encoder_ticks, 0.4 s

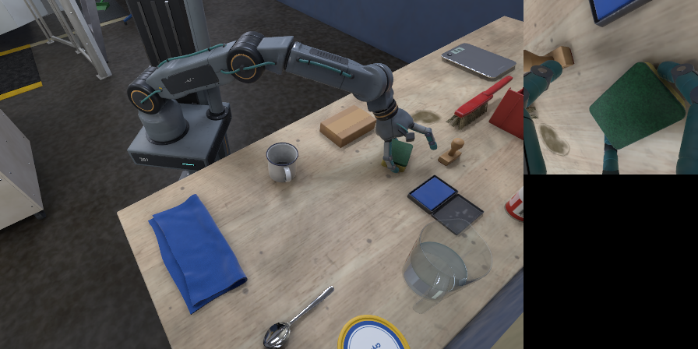R joints -83 61 41 -12 50 165, 155 813 36, 6 56 -83, -8 -82 -56, 113, tips 0 -66 147, 55 32 147, -55 32 147. Torso joints 455. Camera 810 558 662, -62 -17 -76, -19 98 -6
1102,2744,2516,1908,2620,3929,113,0,-66,147,55,32,147,-55,32,147,455

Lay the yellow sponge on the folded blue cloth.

1102,2745,2516,1908,2620,3929,91,0,-61,147,49,29,147,-49,28,146,455
